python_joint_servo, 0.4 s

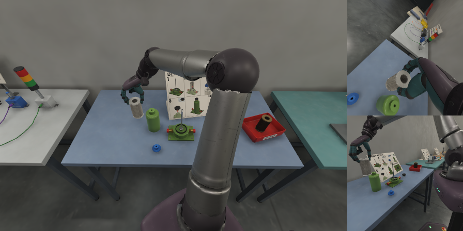R joints 40 30 43 85 15 55 -71, 575 27 266, 0 0 -100, 50 86 0, 44, tips 15 16 124, 24 76 126, 6 75 125, -10 42 56, -22 42 51. Torso joints 717. Base. Camera 13 116 742, 60 -32 -73, -47 -88 0
arm.servo_j([0.697, 0.527, 0.758, 1.485, 0.268, 0.962, -1.234])
arm.gripper.move(0.044)
arm.move_thumb(0.015, 0.016, 0.124)
arm.move_index(0.024, 0.076, 0.126)
arm.move_middle(0.006, 0.075, 0.125)
arm.move_ring(-0.010, 0.042, 0.056)
arm.move_little(-0.022, 0.042, 0.051)
torso.move(0.717)
base.move(0.000, 0.000, 0.000)

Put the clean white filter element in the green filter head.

arm.servo_j([0.965, 0.408, 0.755, 1.512, 0.370, 1.125, -1.351])
arm.gripper.move(0.029)
arm.move_thumb(0.016, 0.040, 0.119)
arm.move_index(0.023, 0.063, 0.124)
arm.move_middle(0.006, 0.062, 0.122)
arm.move_ring(-0.010, 0.042, 0.057)
arm.move_little(-0.021, 0.042, 0.052)
